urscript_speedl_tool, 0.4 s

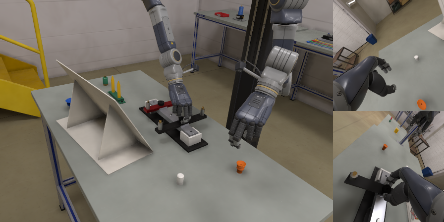R 91 556 918, 0 100 0, 39 0 -92, 21, tips 12 26 124, 24 62 125, 6 63 126, -10 41 57, -22 41 51. L 232 440 627, 0 100 0, 68 0 74, 44, tips 15 -17 124, 23 -76 126, 6 -76 125, -10 -40 66, -21 -39 59. Base. Camera 635, 2 50 87, 100 -5 0

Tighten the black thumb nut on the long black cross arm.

speedl(in_tool([-0.003, -0.002, 0.000, 0.00, -0.01, 0.48]), a=5) # right
rq_move(241) # right
set_thumb([0.003, 0.001, 0.000]) # right
set_index([0.000, 0.000, 0.000]) # right
set_middle([0.000, 0.000, 0.000]) # right
set_ring([0.001, 0.004, -0.002]) # right
set_little([0.000, 0.000, 0.000]) # right
speedl(in_tool([-0.002, 0.000, 0.000, 0.00, 0.00, 0.00]), a=5) # left
rq_move(137) # left
set_thumb([0.000, 0.000, 0.000]) # left
set_index([0.000, 0.000, 0.000]) # left
set_middle([0.000, 0.000, 0.000]) # left
set_ring([0.000, 0.000, 0.000]) # left
set_little([0.000, 0.000, 0.000]) # left
set_base([0.000, 0.000, 0.000])
